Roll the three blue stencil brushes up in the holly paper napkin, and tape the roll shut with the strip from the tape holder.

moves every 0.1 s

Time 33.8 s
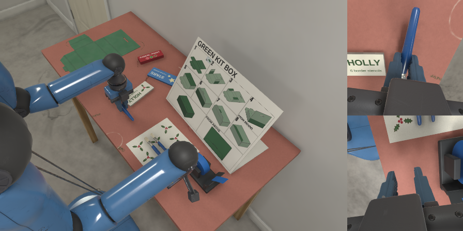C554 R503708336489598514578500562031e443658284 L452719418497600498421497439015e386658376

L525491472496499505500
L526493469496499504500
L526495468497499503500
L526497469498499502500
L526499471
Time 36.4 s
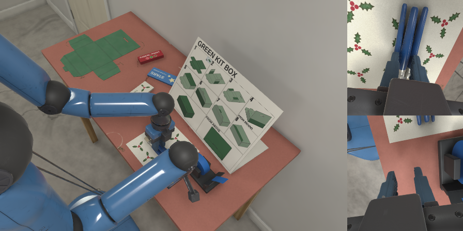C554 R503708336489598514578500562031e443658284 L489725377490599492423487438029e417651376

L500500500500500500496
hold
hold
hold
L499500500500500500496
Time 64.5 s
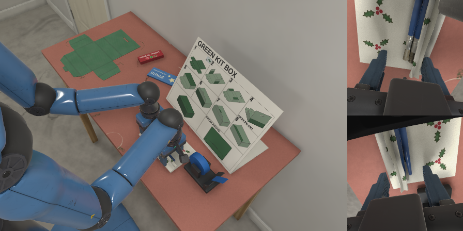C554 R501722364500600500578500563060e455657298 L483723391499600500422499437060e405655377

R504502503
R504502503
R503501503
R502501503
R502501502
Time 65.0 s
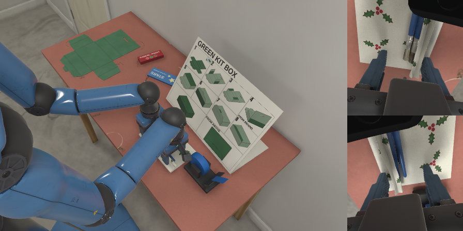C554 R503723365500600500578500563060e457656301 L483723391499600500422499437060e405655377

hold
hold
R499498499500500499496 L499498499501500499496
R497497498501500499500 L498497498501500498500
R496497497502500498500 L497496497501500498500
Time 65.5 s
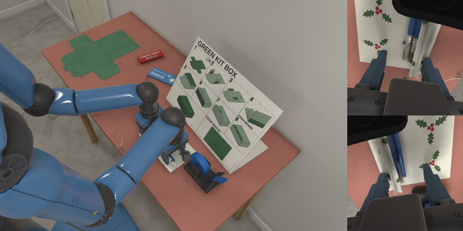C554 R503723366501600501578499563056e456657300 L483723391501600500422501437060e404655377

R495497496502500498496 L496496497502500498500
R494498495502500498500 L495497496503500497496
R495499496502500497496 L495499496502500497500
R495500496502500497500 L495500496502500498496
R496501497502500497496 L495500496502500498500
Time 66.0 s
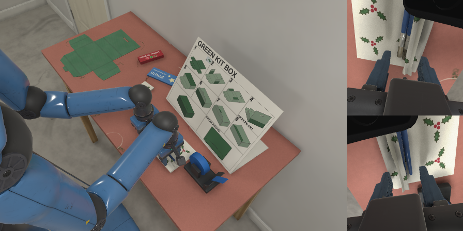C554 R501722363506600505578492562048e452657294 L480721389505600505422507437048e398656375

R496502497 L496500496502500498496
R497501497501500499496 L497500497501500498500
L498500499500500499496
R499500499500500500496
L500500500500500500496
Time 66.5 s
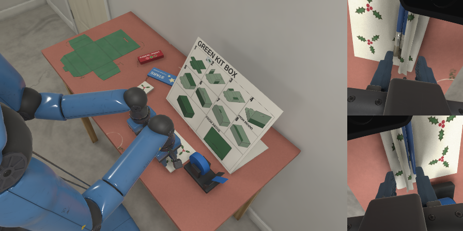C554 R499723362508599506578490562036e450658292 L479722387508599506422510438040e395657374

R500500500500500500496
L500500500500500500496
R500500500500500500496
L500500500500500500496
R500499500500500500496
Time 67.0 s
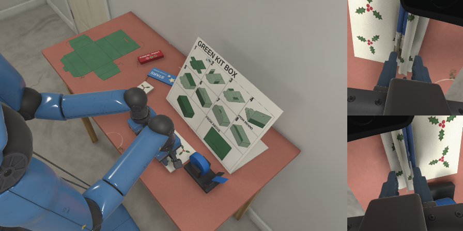C554 R499723362508599506578490562028e450658292 L479722387508599506422510438028e395657374

L500499500500500500496
R500500500500500500496
L500500500500500500496
hold
R500499500500500500496 L500500500500500500496
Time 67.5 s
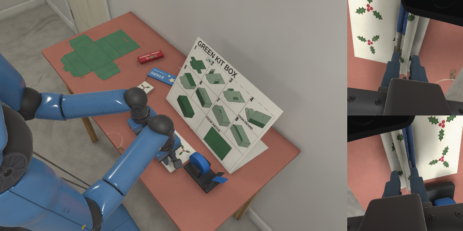C554 R499723362508599506578490562020e450658292 L479722387508599506422510438020e395657374

R500500500
R501501501500500500496 L500501500500500500496
hold
R500499500500500500497 L500500500500500500497
hold
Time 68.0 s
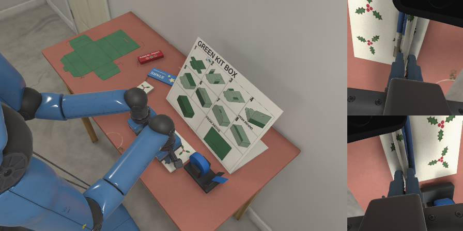C554 R500723362508599506578490562008e451658292 L479722387508599506422510438009e395657374

R499500499500500500497 L500500500500500500497
hold
R500500500500500500497 L499500500500500500497
hold
L500499500
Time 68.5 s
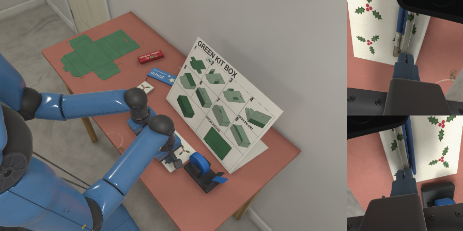C554 R499723362508600506578490562002e451658292 L479722387508599506422510438001e395657374

R500500500500500500505 L500499500500500500505
hold
hold
R500499500
hold
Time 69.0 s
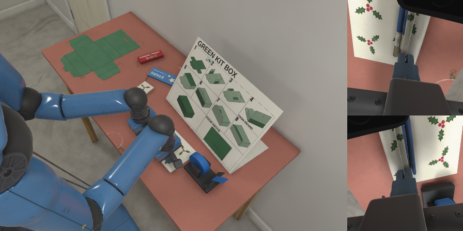C554 R499723362508600506578490562002e451658292 L479722387508599506422510438002e395657374

hold
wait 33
R500499500 L500499500499500501500
R500497500499500502500 L501498500498500502500
R501496501497500504500 L501496501498500504500
R501495501496500505500 L501494501497500505500
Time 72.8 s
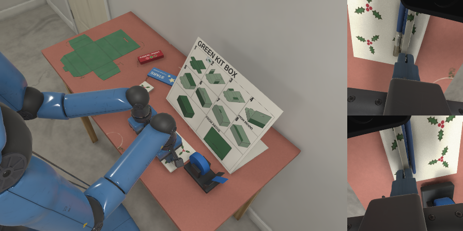C554 R500722362505600504578494562002e452658294 L479721388505600504422506437002e397657375

R502494501495500506500 L502494501495500506500
R502494501494500507500 L502495502494500507500
R502494502494500507500 L502495502494500507500
R501495502494500507500 L502495501495500507500
R502495502494500507500 L502495502495500507500
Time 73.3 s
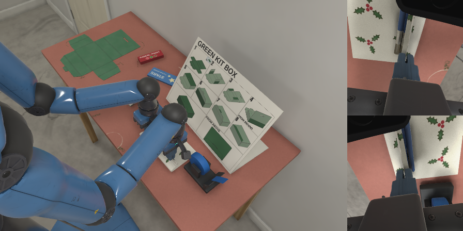C554 R500719363494600495578508562002e458656302 L480718388494600495422492438002e406655377

R502495502495500507500 L502496502494500507500
R502496502495500506500 L503496502494500507500
R503496502494500506500 L503496503495500507500
R503496502494500507500 L503496503495500507500
R503497503495500507500 L503496503495500506500
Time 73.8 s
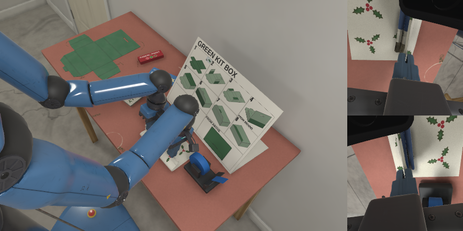C554 R502717364480596483575526560002e465653311 L482716390479596484425473440002e417651381

R503498503495500506500 L503497503495500506500
R503498502496500505500 L503498502495500505500
R503498502497500504500 L502499502497500504500
R502499501498500503500 L501499501498500503500
R500499500
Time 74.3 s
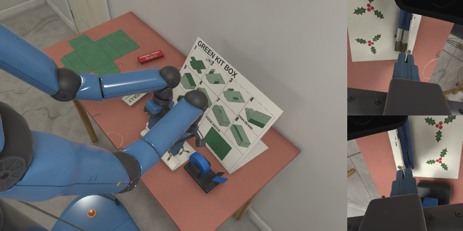C554 R504716366471593477572537558002e471649317 L483715391471593477428462442002e424647384

hold
hold
hold
hold
hold
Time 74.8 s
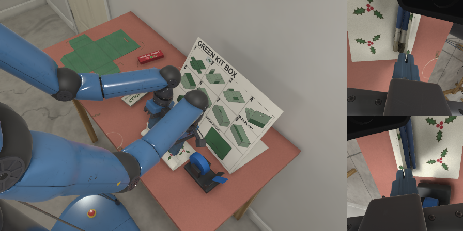C554 R503716366471593477572537558002e471649317 L483715391470593476428462442002e424647384

hold
L500500500
hold
hold
hold
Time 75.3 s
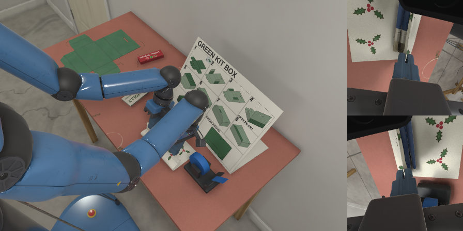C554 R504716366471593477572537558002e471649317 L483715391470593476428462442002e424647384

hold
hold
hold
hold
hold
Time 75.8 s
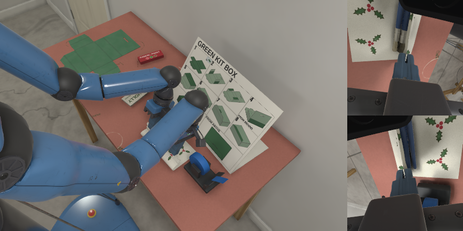C554 R504716366471593477572537558002e471649317 L483715391470593476428462442002e424647384

hold
hold
hold
hold
hold
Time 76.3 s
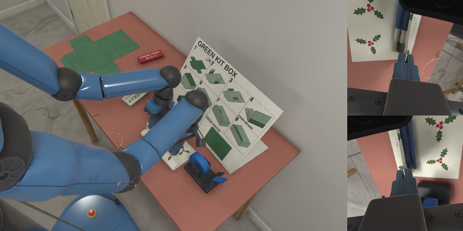C554 R504716366471593477572537558002e471649317 L483715391470593476428462442002e424647384

hold
hold
hold
hold
hold
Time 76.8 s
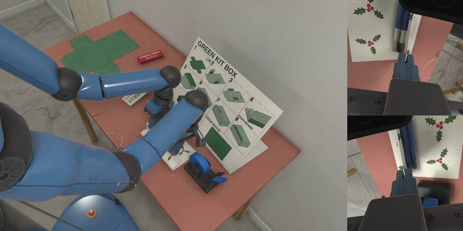C554 R504716366471593477572537558002e471649317 L483715391470593476428462442002e424647384

hold
hold
hold
hold
hold
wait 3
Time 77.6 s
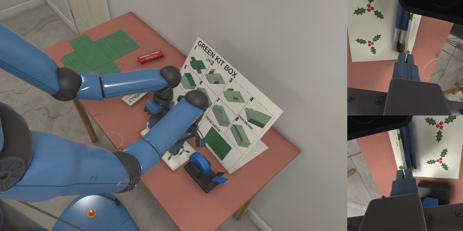C554 R504716366471593477572537558002e471649317 L483715391470593476428462442002e424647384

hold
hold
hold
hold
hold
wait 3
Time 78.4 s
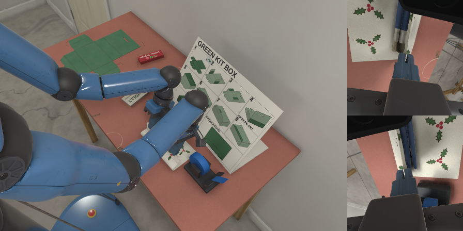C554 R504716366471593477572537558002e471649317 L483715391470593476428462442002e424647384

hold
hold
hold
hold
hold
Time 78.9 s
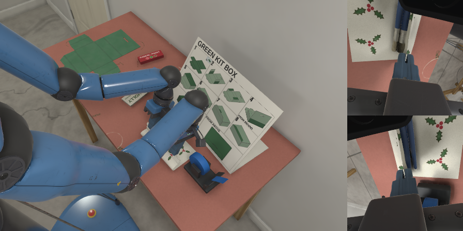C554 R504716366471593477572537558002e471649317 L483715391470593476428462442002e424647384

hold
hold
hold
hold
hold
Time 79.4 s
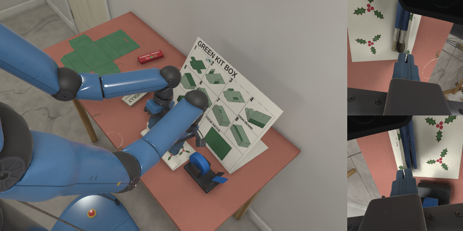C554 R504716366471593477572537558002e471649317 L483715391470593476428462442002e424647384

hold
hold
hold
hold
hold
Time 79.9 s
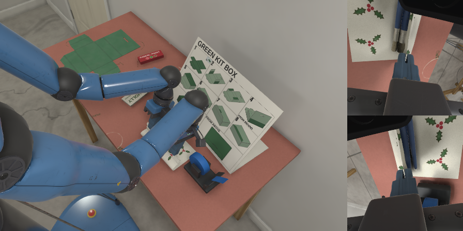C554 R504716366471593477572537558002e471649317 L483715391470593476428462442002e424647384

hold
hold
hold
hold
hold
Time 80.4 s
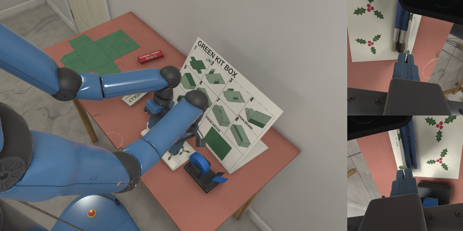C554 R504716366471593477572537558002e471649317 L483715391470593476428462442002e424647384

hold
hold
hold
hold
hold
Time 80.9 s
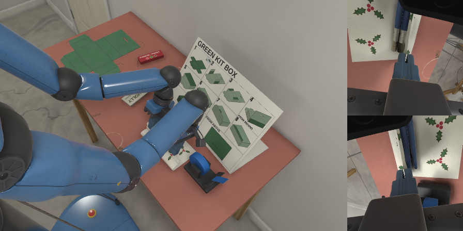C554 R504716366471593477572537558002e471649317 L483715391470593476428462442002e424647384

hold
hold
R500500500500500500522 L500500500500500500522
hold
hold
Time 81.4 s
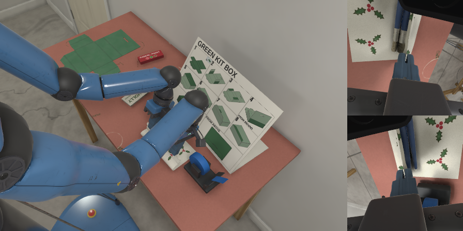C554 R504716366471593477572537558002e471649317 L483715391470593476428462442002e424647384

hold
hold
hold
hold
hold
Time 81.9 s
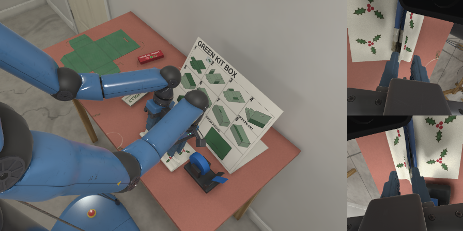C554 R504716366471593477572537558024e471649317 L483715391470593476428462442024e424647384

hold
hold
hold
hold
hold
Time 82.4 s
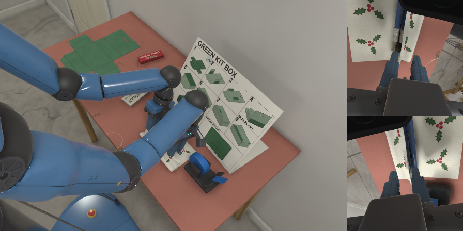C554 R504716366471593477572537558024e471649317 L483715391470593476428462442024e424647384

hold
hold
R501500501500500499500 L501501501501500499500
R503501503501500498500 L503502502502500498500
R505502504502500497500 L505503504502500497500
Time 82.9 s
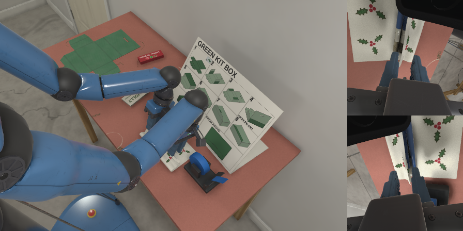C554 R504716366472593477573536558024e471649317 L484716391472593478427464442024e424647384

R506503504503500496500 L506503506503500496500
R506503505504500495500 L506503505504500495500
R505502504504500495500 L505503503504500495500
R504502503504500495500 L504503503504500495500
R503502503505500495500 L503502503504500495500
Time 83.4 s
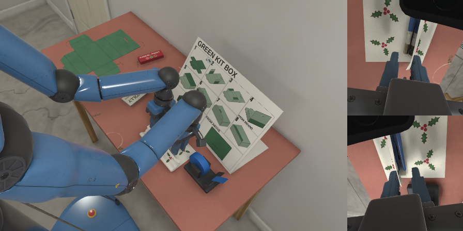C554 R507718369481597484576525560024e470650316 L487718394480597484425474439024e422648383

R503502502505500495500 L503502502504500495500
R503502502504500494500 L503501502505500494500
R503503502504500494500 L502502502505500494500
R503503502505500495500 L502503502504500495500
R502503501505500495500 L503504502504500495500
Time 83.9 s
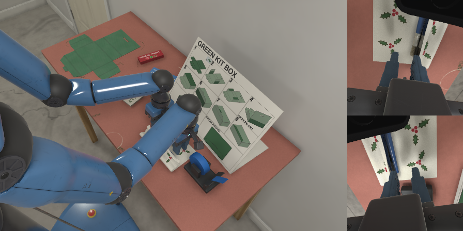C554 R509719370491599493577512562024e466653311 L489719395490599492423488438024e417651381

R502503501504500495500 L503504502504500495500
R501504501503500495500 L501504501504500495500
R501504501503500495500 L501504500504500495500
R501503501503500497500 L501502500
R500502501502500498500 L500501500501500498500
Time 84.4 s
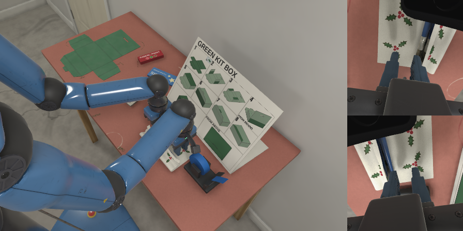C554 R510721371499600499578501563024e463654307 L490721396499600499422498437024e413652380

hold
hold
hold
R500499500 L500499500
R500497500500500500505 L500497500500500500504
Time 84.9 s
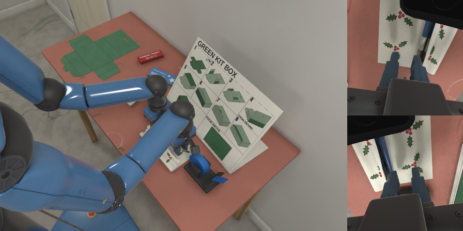C554 R510721371500600500578500563024e462654307 L490721396500600499422499437024e412653379

R499496500500500501500 L500496500
R499495499499500501503 L500495499500500501503
R499494499499500501500 L499493499
R499493500499500501505 L499493500499500501500
R498494499499500501500 L499494500499500502500
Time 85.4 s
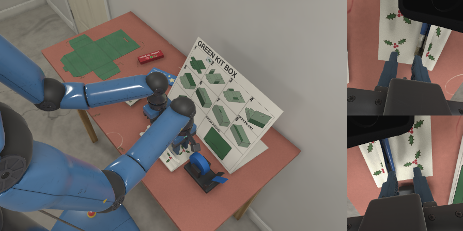C554 R510718371498600498578502563027e462654307 L490718396498600499422498437027e412653379

R498494498499500502505 L499493499499500502506
R496495496499500502500 L498494498499500501500
R495496496499500501505 L496496497498500501512
R493498494498500502500 L494497496498500502500
R492497494498500502505 L493497495499500502514
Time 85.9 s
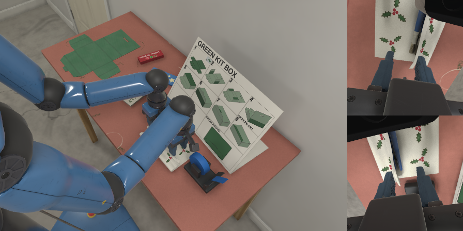C554 R507716368495600496578507562044e462655307 L488715394495600496422494438043e412652380

R491497493 L492497493499500502500
R491498492499500501505 L491498493499500502505
R491498493499500502500 L490499493499500502500
R491499493498500502504 L490500492498500501504
R491500493498500502500 L490500492498500502500
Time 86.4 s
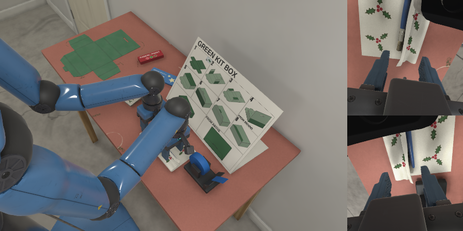C554 R502715364492599493578510562053e459656304 L482715390492599493422490438052e409654378

R491501493498500502500 L491499493498500502503
R491501492498500503500 L491500493498500502500
R491501492498500503505 L490501492498500503503
R491501493498500502500 L491501492498500503500
R492502494499500502500 L492501494498500502500
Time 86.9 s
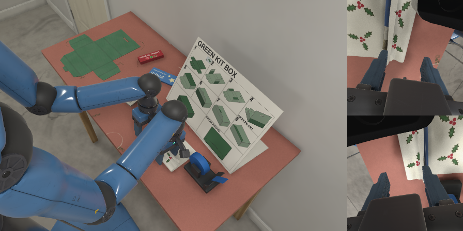C554 R497716360488599490577516562058e457656301 L477715386487599490423484438058e406655377

R495502496499500502500 L495502496
R498503498 L497504497500500501500
R500506500 L499506499
R501509500500500500505 L500508501500500500505
R503509501 L501509501
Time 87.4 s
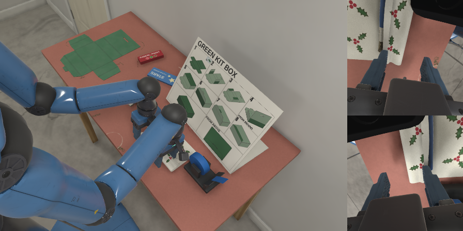C554 R496719360486598489577518562058e457656301 L476718385486598489423483438058e406655377

R503508502 L502509501
R504507503 L504507503
R504506504 L504505504500500500497
R505504504500500500497 L504503504
R504502504 L504502503
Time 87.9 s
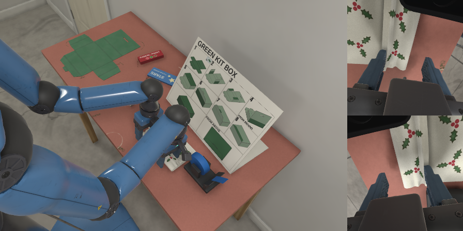C554 R499723362486598489577518562063e459656303 L478722387486598489423483438063e408654378

R503501503 L504502503
R503501502500500500507 L504501503
R503501502 L503500502
R502500502 L502499502
hold
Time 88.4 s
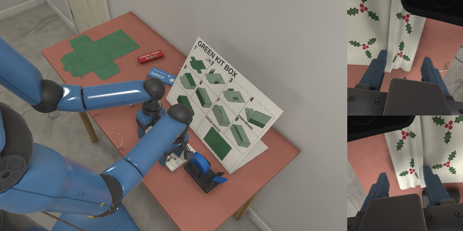C554 R500723363486598489577518562060e461655305 L480722388486598489423483438060e410653379

L500500500
hold
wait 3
R500499500 L500499500
R500497500
R500496500 L500498500
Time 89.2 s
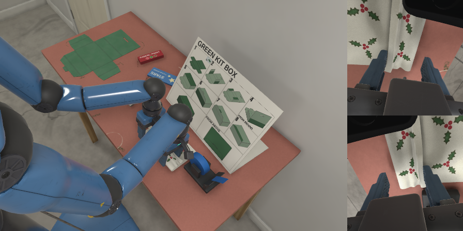C554 R500722363486598489577518562060e461655305 L480722388486598489423483438060e410653379

R499496500 L499497499
R499496499 L499496499
R499496499 L499496499
R499496499 L499496499
R498496499 L498497498
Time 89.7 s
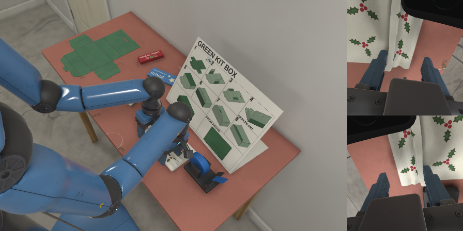C554 R500720362486598489577518562060e460655305 L480720388486598489423483438060e409654378

R498497498 L497499498
R497499497 L496500497
R496500496 L496500496
R495501496 L495500496
R494501496 L495500496
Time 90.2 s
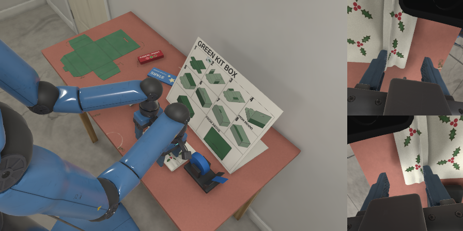C554 R498720361486598489577518562060e459656303 L478720386486598489423483438060e407654378

R495500496 L496500497
R497500497 L497501498
R498501498 L498502499
R498503499 L499504499
R499505500 L499506499
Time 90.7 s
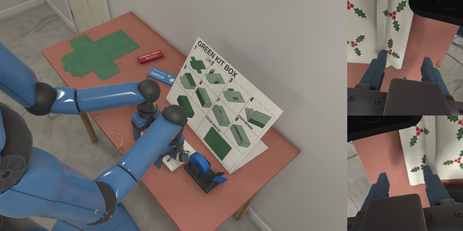C554 R496721360486598489577518562060e457656301 L476721385486598489423483438060e406655377

R500506500 L500506500
R500505501 L501504500
R501503501 L502502501
R503502502 L503501503
R504501503 L504501504
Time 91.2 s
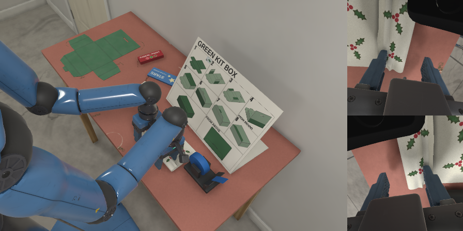C554 R497723360486598489577518562060e458656302 L477723386486598489423483438060e407654377

R505501504 L505501504
R505501504 L505500504
R504501504 L504500503
R504501503 L504501503
R504501502 L504501503
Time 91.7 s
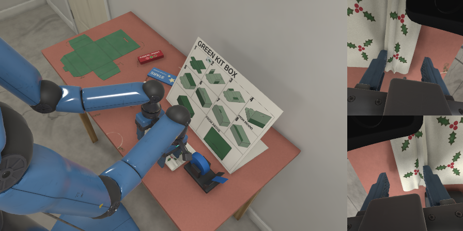C554 R499724362486598489577518562060e460655305 L479724388486598489423483438060e410653378

R503501503 L504501502
R503501503 L503502502
R503502502 L502502502
R502503501 L501502502
R501503501 L501502501
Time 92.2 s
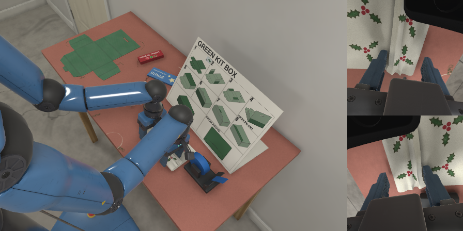C554 R501725363486598489577518562060e462655306 L481725389486598489423482438060e412653379

L501502500
R500501500 L500501500
R500501500 L500501500
hold
hold
